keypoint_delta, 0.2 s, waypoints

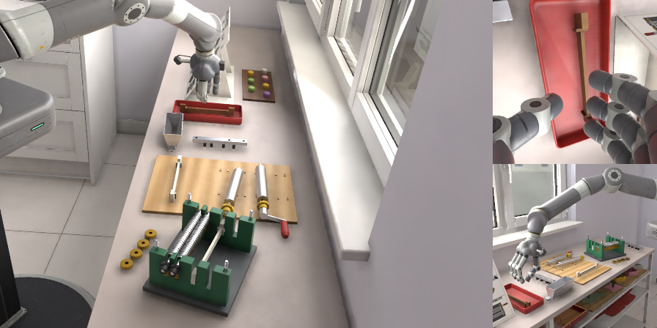R -65 749 1591, 4 94 34, 11 -34 93, 24, tips 0 -25 175, 30 22 178, 0 22 178, -30 22 178. Base. Camera 858, 6 54 84, 99 -10 0

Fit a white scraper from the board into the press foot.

R490477465499503479513506487t500500500i500499500m500500500r500500500 B500500500
